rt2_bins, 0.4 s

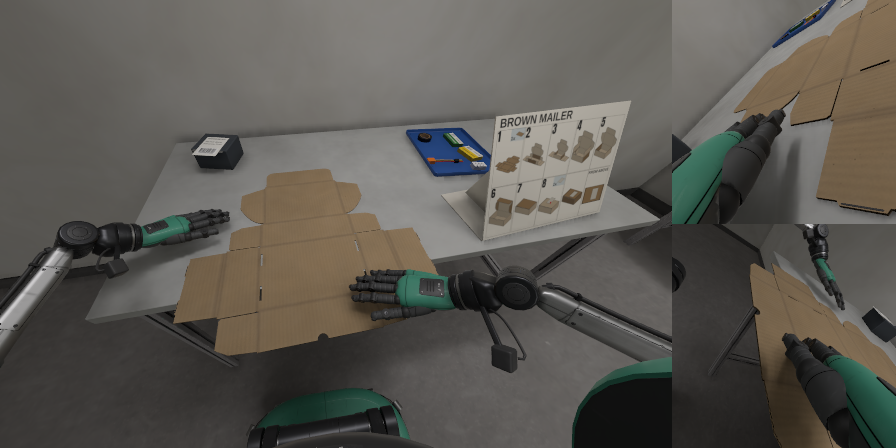R 300 -170 792, 5 17 -98, 41 90 18, 29, tips 56 104 75, 26 143 97, 4 153 102, -18 145 98, -39 120 88. L 535 286 778, 13 -25 -96, -64 72 -27, 29, tips 56 -104 74, 27 -144 97, 4 -153 102, -18 -145 97, -40 -121 88. Base. Head -8 40. Camera 147 -11 1271, 65 -10 -75, -13 -99 2

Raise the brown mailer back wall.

0 117 132 95 133 120 147 177 128 128 128 128 128 128 128 128 128 128 128 128 128 128 128 156 141 116 115 104 93 178 128 128 128 128 128 128 128 128 128 128 128 128 128 128 128 128 128 128 128 128
